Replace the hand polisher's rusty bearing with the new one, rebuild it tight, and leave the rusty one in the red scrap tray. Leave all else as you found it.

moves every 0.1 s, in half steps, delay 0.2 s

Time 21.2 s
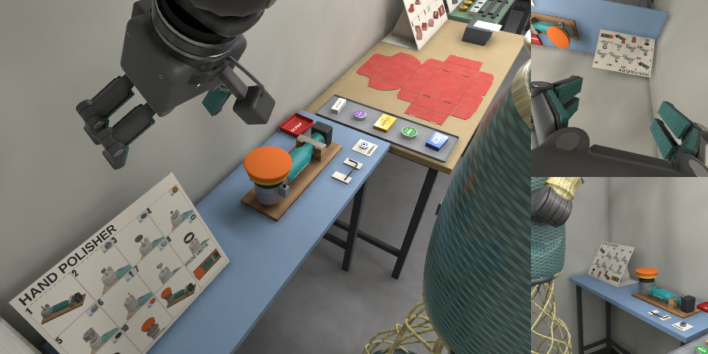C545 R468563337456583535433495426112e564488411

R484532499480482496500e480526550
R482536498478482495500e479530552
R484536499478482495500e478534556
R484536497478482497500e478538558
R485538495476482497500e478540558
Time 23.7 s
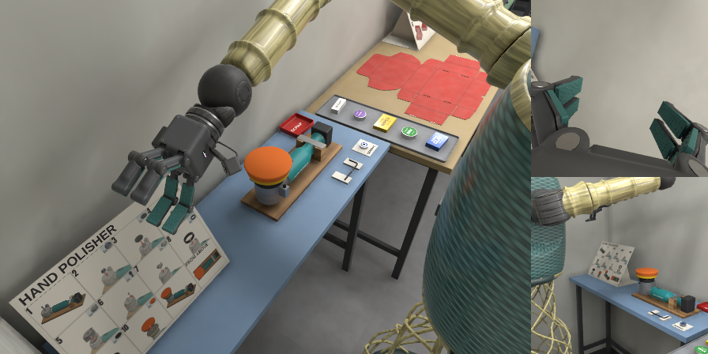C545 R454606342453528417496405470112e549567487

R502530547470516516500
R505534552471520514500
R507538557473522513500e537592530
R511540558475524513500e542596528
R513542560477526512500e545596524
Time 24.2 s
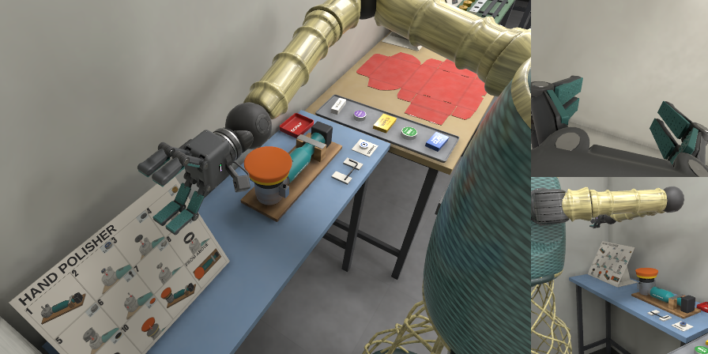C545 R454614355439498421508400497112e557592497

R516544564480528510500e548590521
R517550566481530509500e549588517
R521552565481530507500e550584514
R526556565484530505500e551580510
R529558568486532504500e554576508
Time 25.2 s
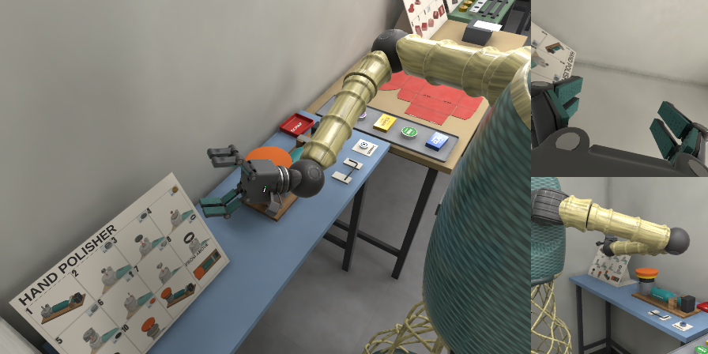C545 R466641390410469469527405518112e584635506

R552562556494534494500e556554496
R554562555495532494500e554550494
R555560551498532493500e554546494
R558558548499530491500e552542493
R559554546499530491500e550538493
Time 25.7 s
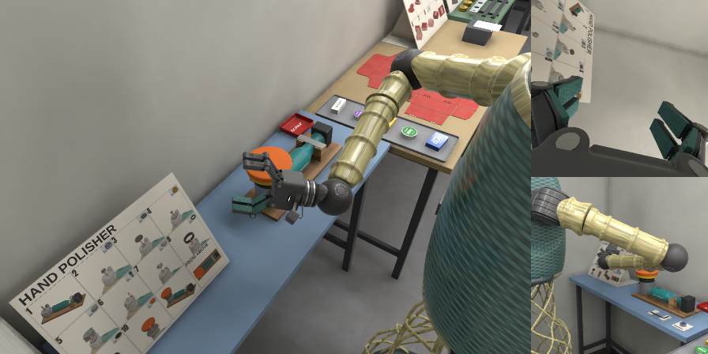C545 R480658407404472499528405515112e600650506

R560554542499528491500e549536490
R560550537499528489500e547532490
R558548535499526489500e545528491
R557544532501524490500e542524492
R558540531502522488500e542522492
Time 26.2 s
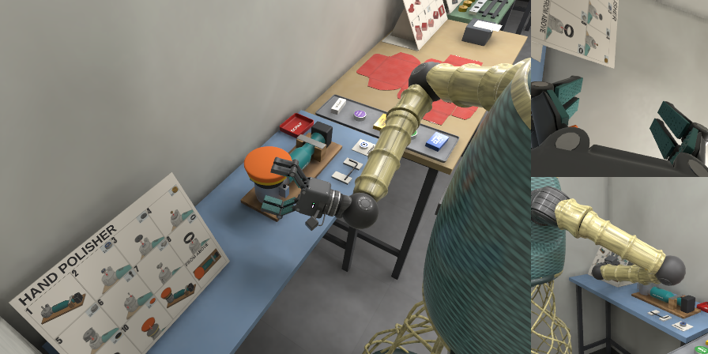C545 R496673419405481525522403509112e615659504

R557536526502522488500e538520491
R554534523501520490500e534518492
R548532519501518490500e532516491
R545528516501516490500e530516492
R543524516502514492500e525512493
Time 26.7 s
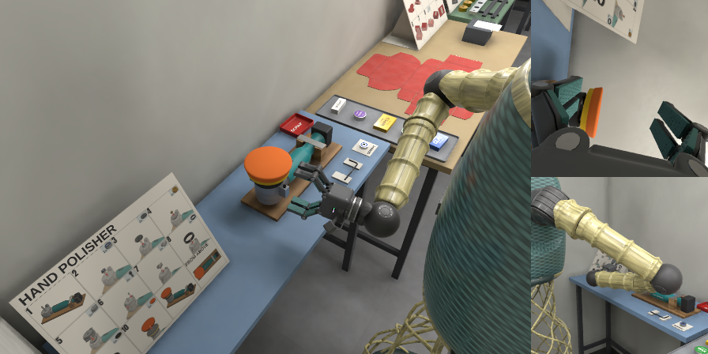C545 R512684428411490544513401504112e626664502

R539522514502514492500e525510495
R534518513500512492500e521508494
R531516510500510492500e518508495
R527514506502508494500e516508495
R522510505501508496500
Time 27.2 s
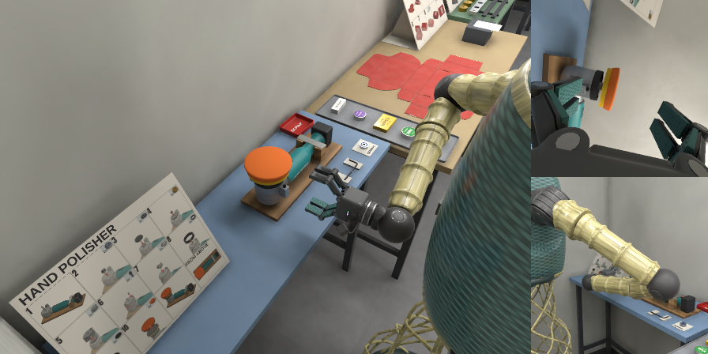C545 R524690432416497554504400501112e634667501

R517508505501506496500
R511506504501504496500
R506502502
hold
R500500500
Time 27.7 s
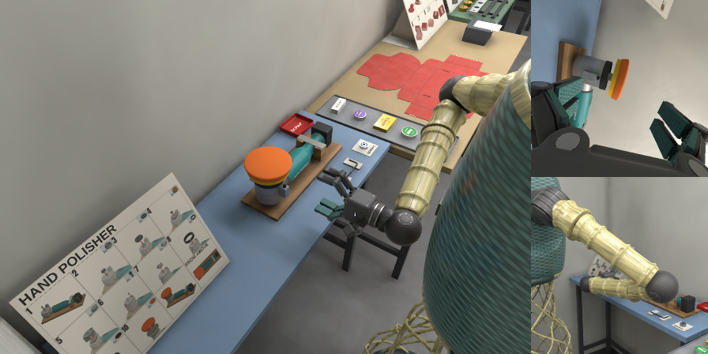C545 R529693434419500559500400500112e637668500

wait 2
R490502505500500500490
R479502512500500500470
R467504519
R457508522500500500467
R454508526e482496503
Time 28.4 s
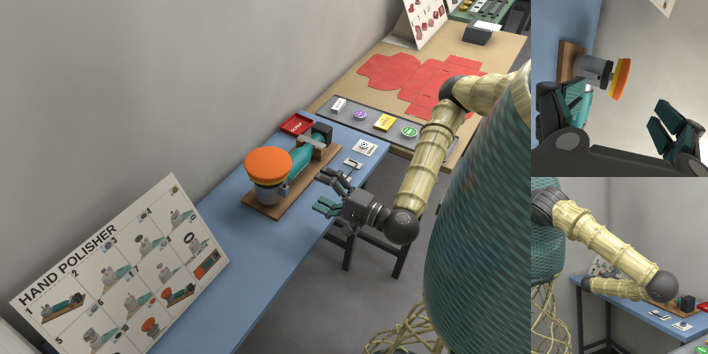C545 R528694435420500560500400500094e636667500

R457506524500500500481e485496502
R465506518
R475504513
R487502507
hold
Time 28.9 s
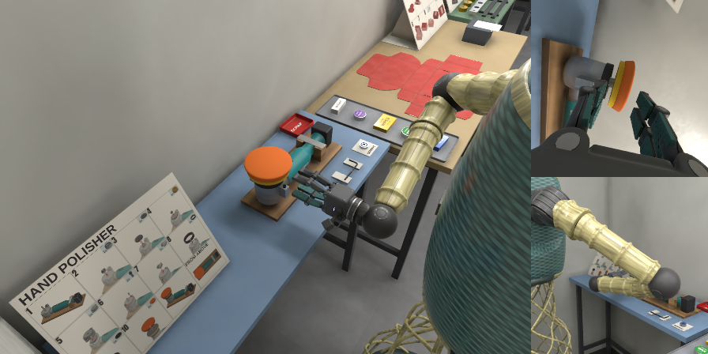C545 R517695441420499560500400500051e631666501

hold
hold
hold
R494498505
R490496512
R486494519
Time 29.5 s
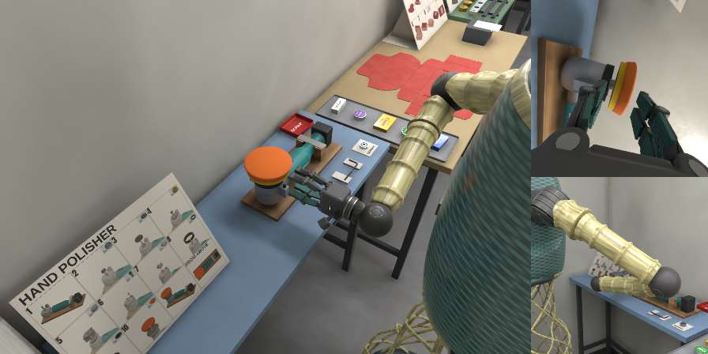C545 R515696442420500560500400500051e631665501

R482496524
R478496524
R474496521
R478498516e496496501
R484500510
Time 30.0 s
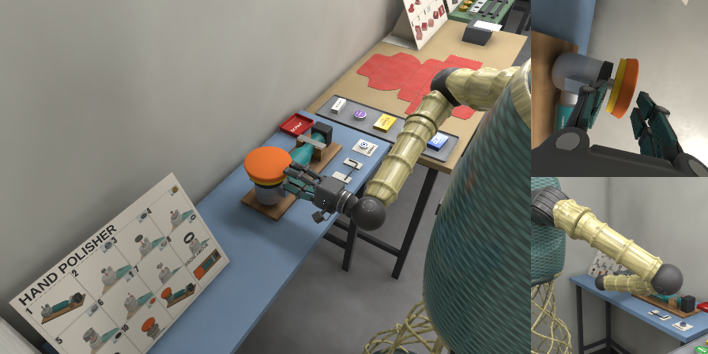C545 R511695448420500560500400500051e630662503

hold
R498498499
hold
hold
R500500500500500500460
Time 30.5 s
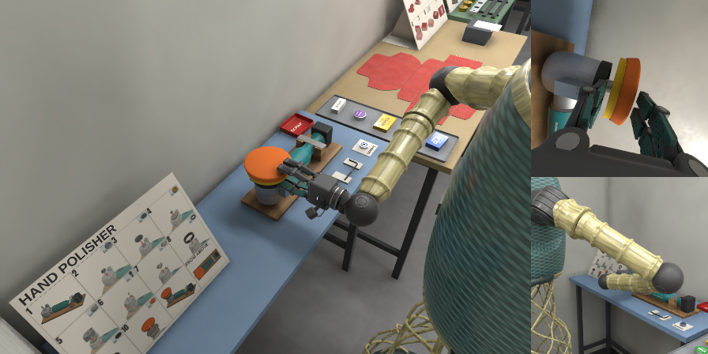C545 R507695450420500560500400500051e629662503

R500500500500500500460
R498500499500500500460
R497500501500500500465
hold
hold
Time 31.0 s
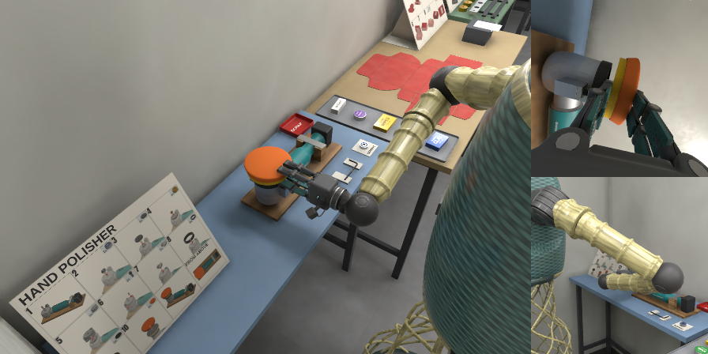C545 R508695450420500560500400500034e629662504

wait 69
R497498501
hold
R497496501
R496494501
R497492501
hold
hold
hold
hold
hold
hold
hold
hold
hold
hold
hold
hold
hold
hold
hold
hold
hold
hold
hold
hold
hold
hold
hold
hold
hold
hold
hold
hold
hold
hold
R498494499
R498496499
hold
R498498499
hold
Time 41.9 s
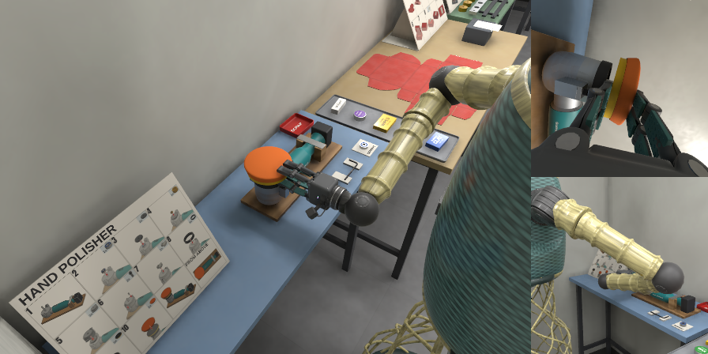C545 R508695450420500560500400500034e629661504

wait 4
R498498499500498500500
R499500502500494500500
R501500504500490500500
R503500505500486500500
R504500508500486500500
R504500508500486500500
R504498508500486500500
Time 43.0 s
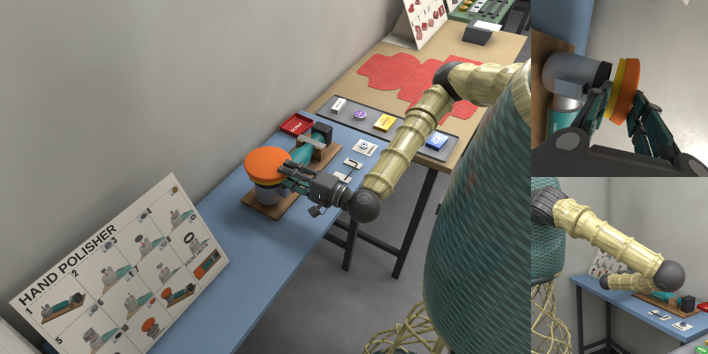C545 R508695451416500555500400500034e631659505

R504498508500486500500
R504498508500490500500
R505500506500492500500
R503500505
hold
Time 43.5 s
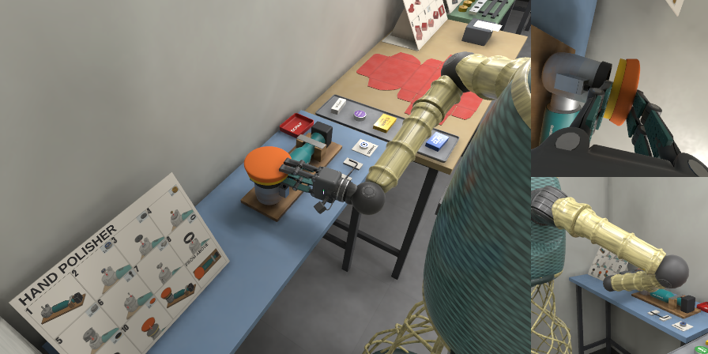C545 R509695452411500546500400500034e637653508

hold
hold
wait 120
R503498505500496500500
R504498508500492500500
R503498509500488500500
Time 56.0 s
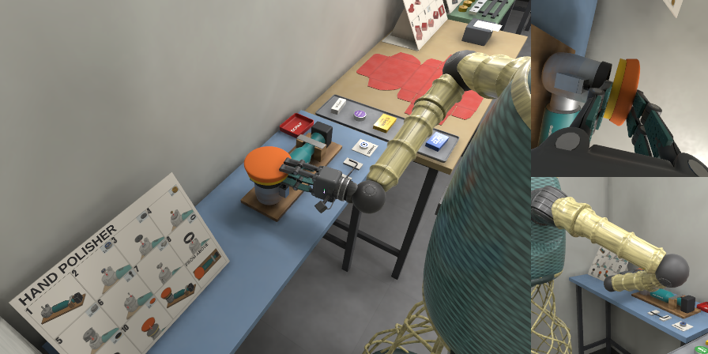C545 R509695452411500545500400500034e638652508

R505500512500486500500e532478506
R505500512500486500500
R507500513500488500500
R505500510500490500500
R505500510500494500500
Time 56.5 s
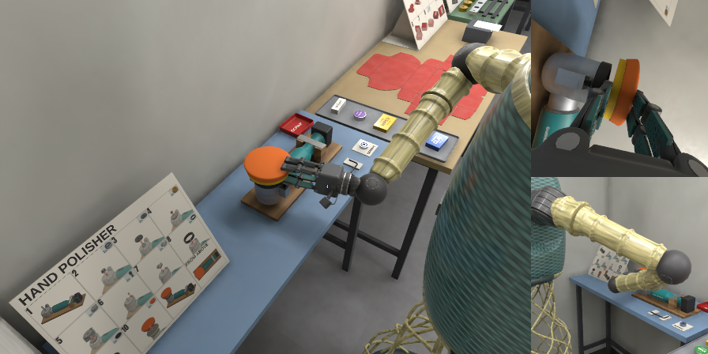C545 R509695454406500534500400500034e644647510

R504502508500498500500
hold
hold
hold
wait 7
R504500508500498500500
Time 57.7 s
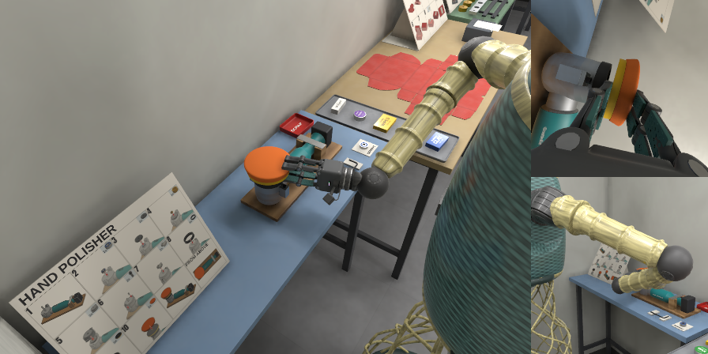C545 R510695455404500528500400500034e647644510

R504500508500494500500
R505500510500492500500
R505500512500490500500
R505500512500488500500
R505500512500488500500
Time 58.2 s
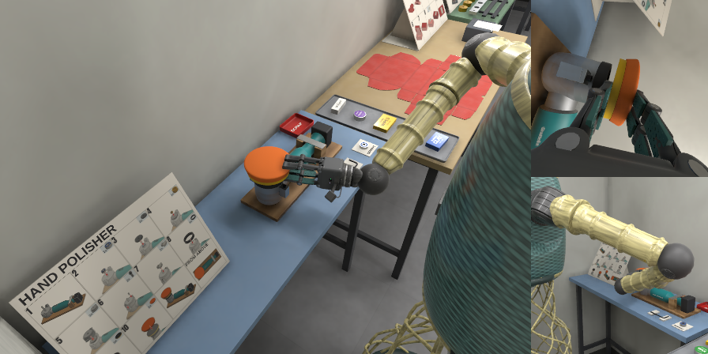C545 R510695456402500521500400500034e649641511

R505500512500492500500
R504500508500496500500
R505500506500500500500
hold
hold
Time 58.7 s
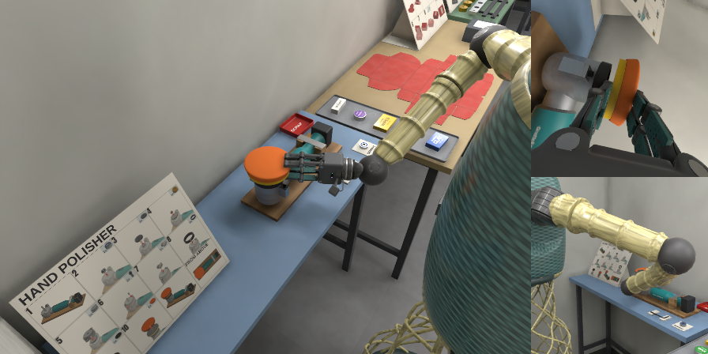C545 R510695458401500511500400500034e654636512

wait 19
R504500508500500500500
R503500509500496500500
R503500511500490500500
R504500514500488500500
R502498513500488500500
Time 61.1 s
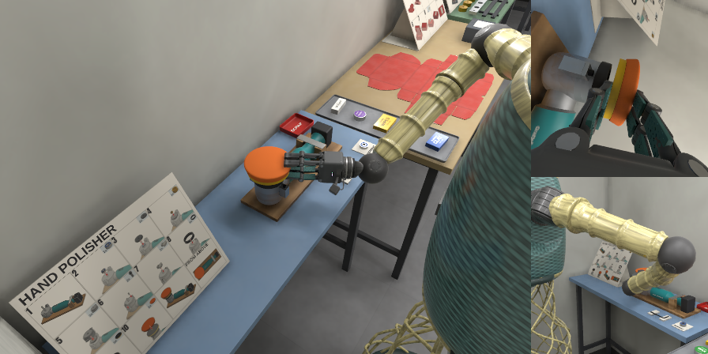C545 R510695458400500507500400500034e655635512

R502500513500490500500
R502498513500490500500e515492498
R502498513500488500500
R502498513500488500500
R502498513500488500500
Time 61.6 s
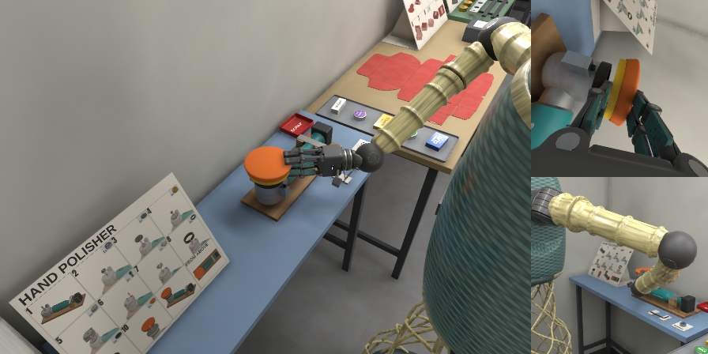C545 R510695461400500492500400500034e658631512

R502498515500490500500
R502498515500490500500
R502498515500490500500
R502500515500490500500
R502500515500492500500
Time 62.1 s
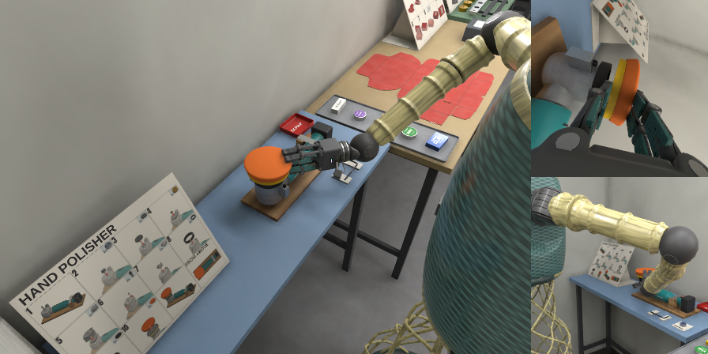C545 R510695463403500476500400500034e659627513

R502500513500496500500
hold
R503500509
Re514506496
hold
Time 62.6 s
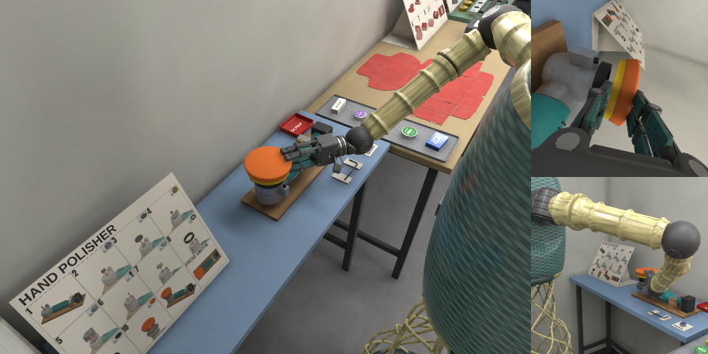C545 R509695465406500466500400500034e656624515

hold
hold
hold
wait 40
R500500506500498500500
R497500503500492500500
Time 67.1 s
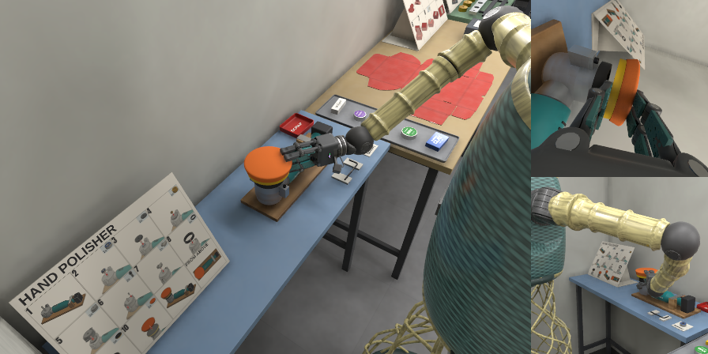C545 R509695465406500467500400500034e657624514

R496498505500488500500
R496498507500486500500
R493496508500484500500
R494496506500486500500
R496496505500488500500e484492503
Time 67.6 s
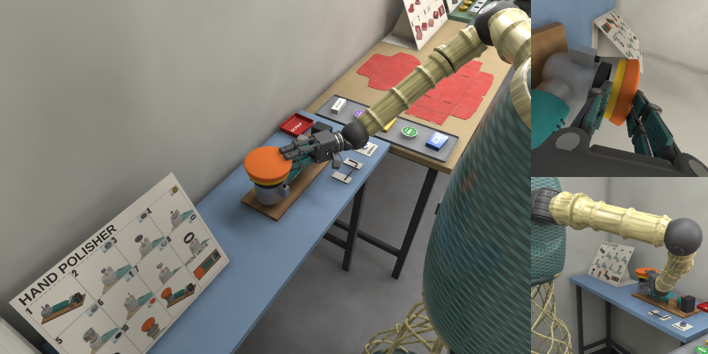C545 R509694466409500459500400500034e653621516

R497496503500492500500
hold
hold
hold
hold
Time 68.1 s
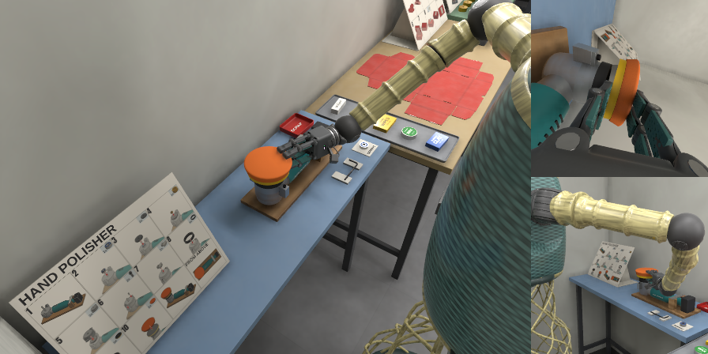C545 R508694468415500448500400500034e648618517

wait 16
R500496500500500500514
R500498500500500500513
R502502501
hold
R501502498500502500500
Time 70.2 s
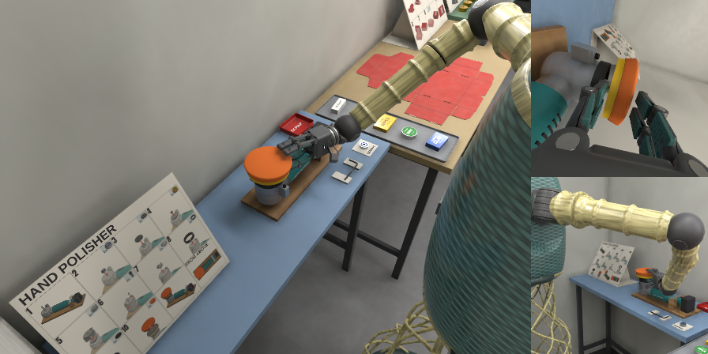C545 R508694468415500448500400500047e648618517

R502500494500508500500
R505500491500516500500
R509498486499526502500
R508498482499534502500
R508500480500536500500
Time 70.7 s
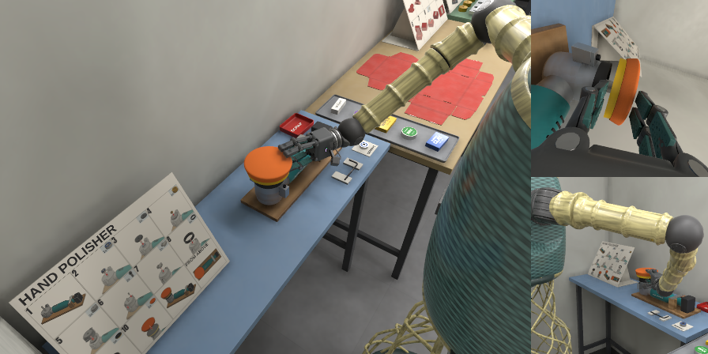C545 R509694467411500455500400500048e651620516

R505500476500536500500e537548482
R503500476500538500500
R503500476500538500500
R501500477500538500500
R498502479500538500500
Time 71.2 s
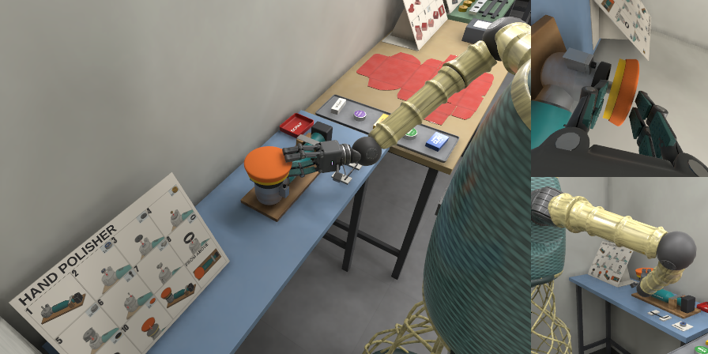C545 R510694462401500483500400500048e661631512

R498502479500538500500
R498500479500538500500e463552491
R496500478500538500500e456558486
R496502480500538500500e448562486
R492500479500538500500e438566483
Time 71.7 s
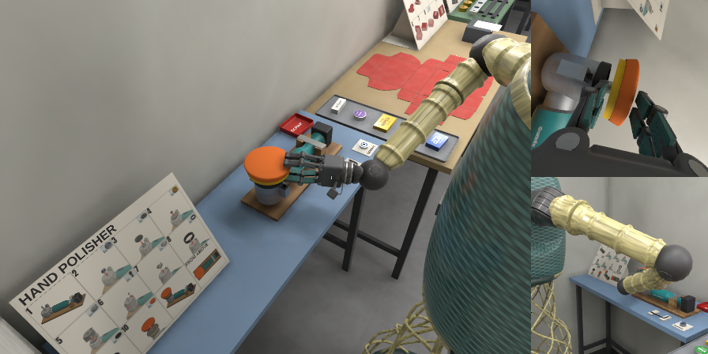C545 R510694456402500521500400500048e654642510

R490500478500538500500e434570477
R488500479499538502500
R488500477499538502500
R486500479500540500500
R484498483502540501500
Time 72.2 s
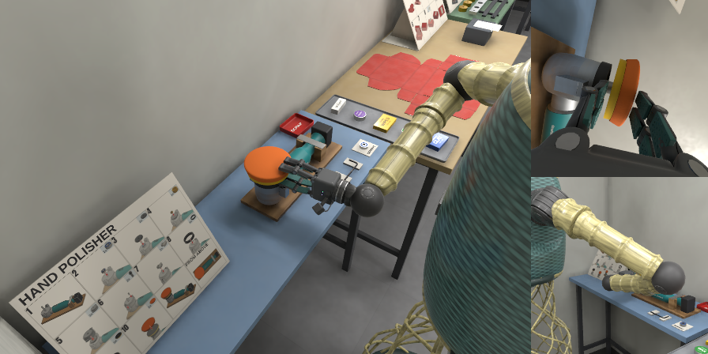C545 R508695451414500552500400500048e639659505

R484500483502538501500e425572451
R484498483500538500500e429570444
R484498483499540502500e439576435
R482498484499538502500e448580425
R481502486500538500500e454582419
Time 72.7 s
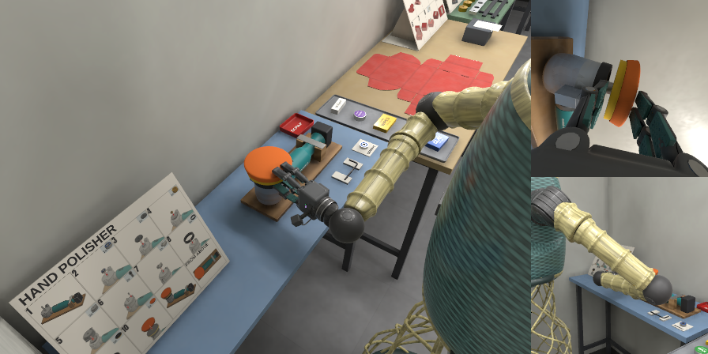C545 R504694446437500578499400500048e620677493

R480500490502538501500e458578414
R480500492501538503500e466582401
R480500492501538503500e477588386
R483500493500530500500e485576393
R489500495500522500500e492552418
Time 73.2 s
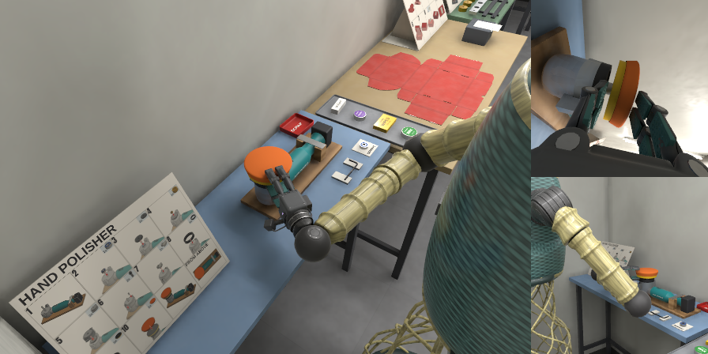C545 R499695444467500594500400500048e609698472

R497500497502512501500e495526455
hold
hold
hold
R498498499500500500460
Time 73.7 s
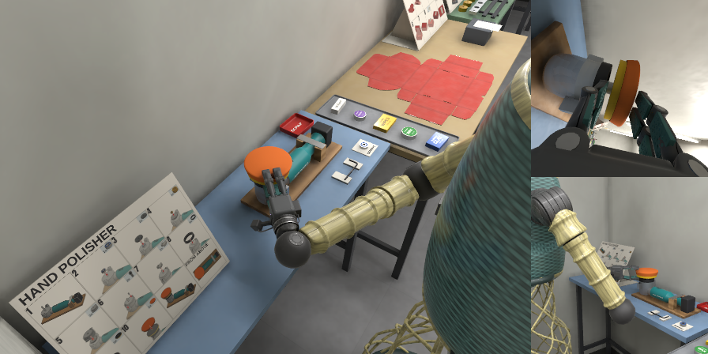C545 R497695443480500598500400500048e607710454

R498498499500500500460
R500500500500500500460
R500500500500500500465
hold
hold
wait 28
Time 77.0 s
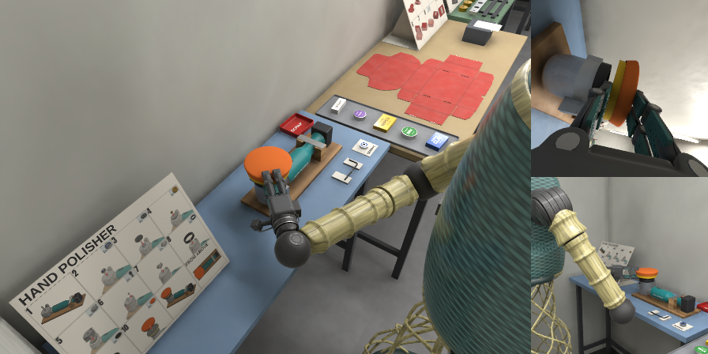C545 R497694443480500598500400500034e607709454

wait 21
R504500501500494500500e518504502
R509500505500486500500e540504506
R513500506500476500500e555494524
R516502509500472500500e561484540
R516502509500470500500
R515502511500472500500
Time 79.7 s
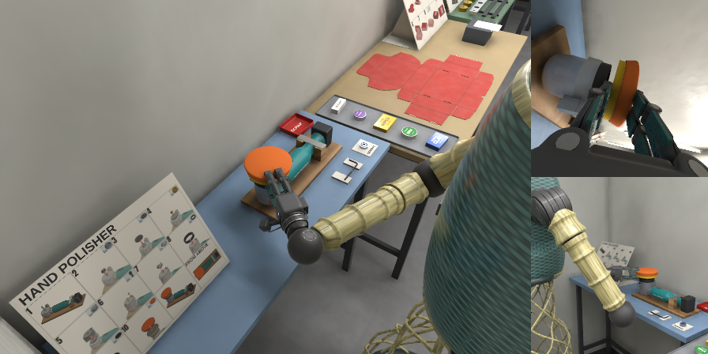C545 R499694444467500594500400500034e614709457

R515502511500472500500
R515502513500470500500
R514502515500470500500e564456551
R514500515500472500500e562454549
R512500516500472500500e558448550
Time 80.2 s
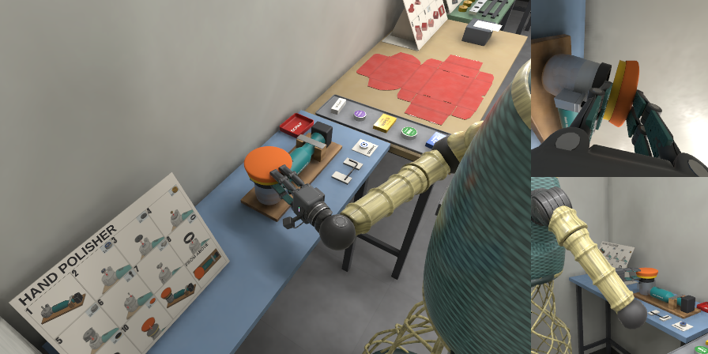C545 R503694446440500580500400500034e631700472

R510500516500472500500e554444548
R509500518500472500500e553442546
R509500518500472500500
R509502519500472500500
R507502519500472500500
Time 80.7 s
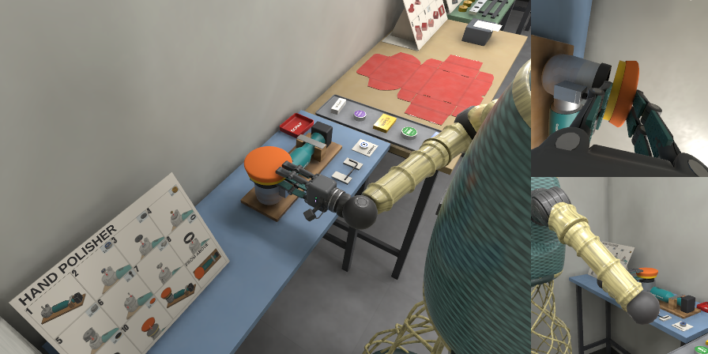C545 R507694449419500559500400500034e648685486

R507502519500474500500
R505502518500474500500
R504500520500472500500e541444523
R504500520501472498500e538448520
R502500520501474498500e533450516
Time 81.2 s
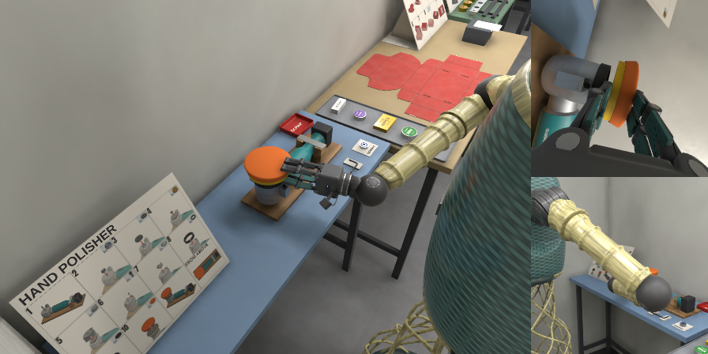C545 R509694453405499532501400500034e661666497

R502500520501474498500e527454515
R502500521501474498500
R500498521501474498500
R500498521500474500500
R498498520500474500500
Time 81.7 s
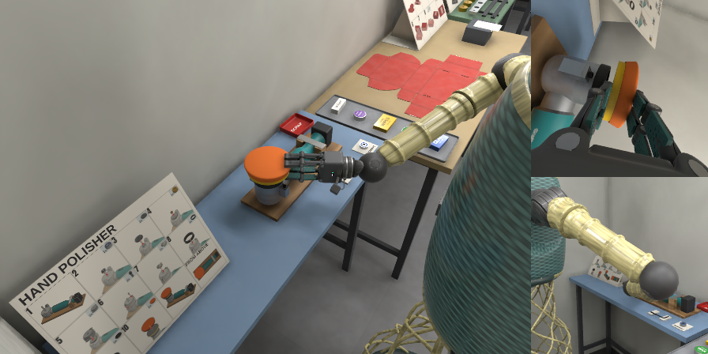C545 R510694458400499502501400500034e670652501

R498498520501476498500
R495498522501476498500
R493500521500476500500
R492500520500476500500
R492500520500476500500e469470520
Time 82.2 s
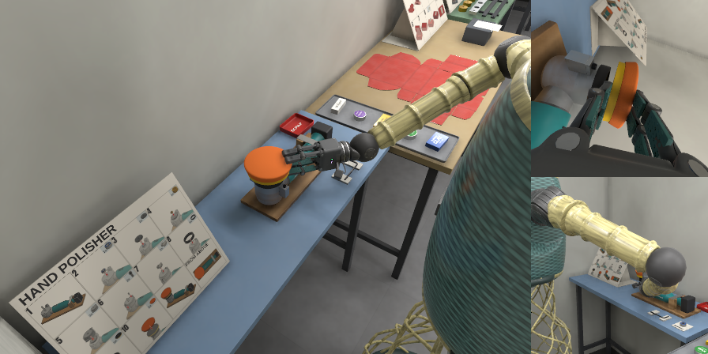C545 R510694462404499472500400500035e670642506

R490500520500478500500
R490502518500484500500
R491502516500488500500
R492502512500496500500
hold
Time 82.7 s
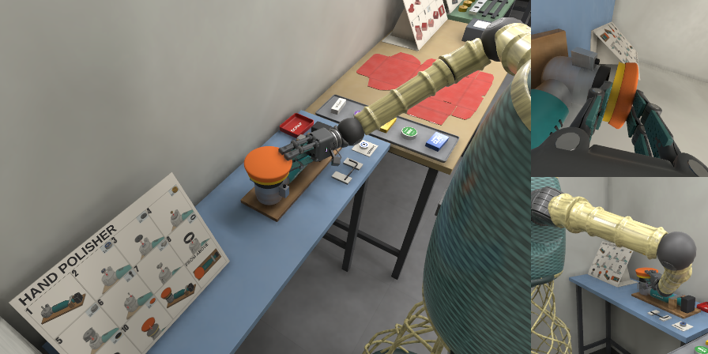C545 R509694466414500448500400500034e660631512

hold
hold
hold
hold
hold
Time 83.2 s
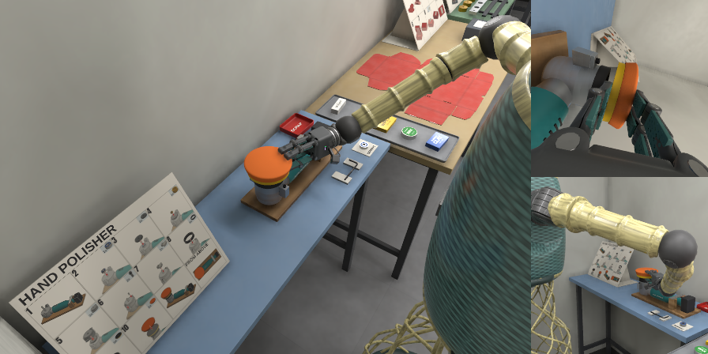C545 R509694467416500446500400500034e658630513

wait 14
R495502509500506500515
R495500509500506500513e497494501
Re497490503
R498498499500502500500
R501498496500502500500
R502496494500508500500
